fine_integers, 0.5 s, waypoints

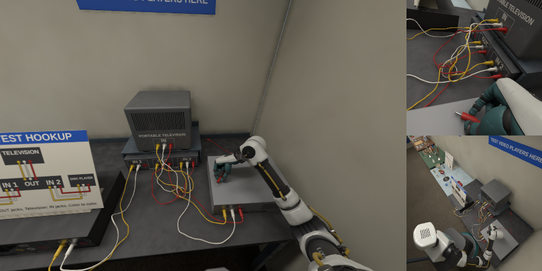R 439 -262 106, -23 24 -94, 81 58 -5, 1, tips 15 36 125, 16 59 126, 7 44 65, -10 42 58, -22 41 53. Base. Head -21 32. Camera 104 -37 629, 75 -31 -58, -36 -93 2
43921,-26190,10579,-12958,-25025,-1504,111,1499,3570,12479,1563,5937,12560,656,4425,6501,-1023,4223,5816,-2175,4100,5282,0,0,0,-3738,5646

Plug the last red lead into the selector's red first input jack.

43921,-26216,10540,-12993,-24989,-1560,1236,1498,2790,12476,1449,6773,12526,660,4427,6815,-1020,4263,6188,-2138,3995,5697,-4,-2,-3,-3773,5672
